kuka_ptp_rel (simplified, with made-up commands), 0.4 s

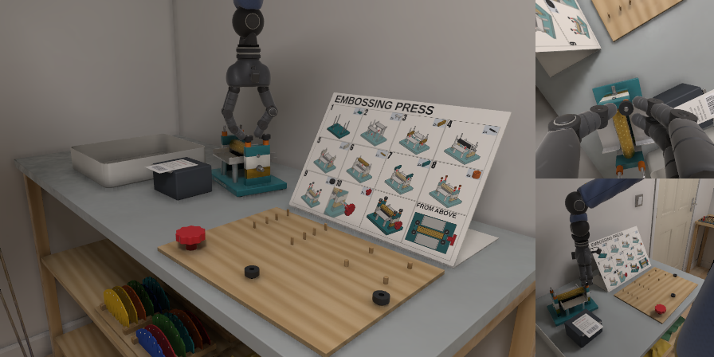R joints 90 20 -115 93 -65 -1 9, 762 -44 168, 0 0 -100, -89 45 0, 24, tips 0 -24 176, 15 22 178, -15 23 178. Torso joints 924. Base. Camera 107 -975 389, 58 76 -29, 79 -61 0

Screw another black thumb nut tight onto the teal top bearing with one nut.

PTP_REL {A1 3.31, A2 -1.66, A3 -5.43, A4 0.60, A5 4.67, A6 2.79, A7 -42.22}
GRIP(23.9)
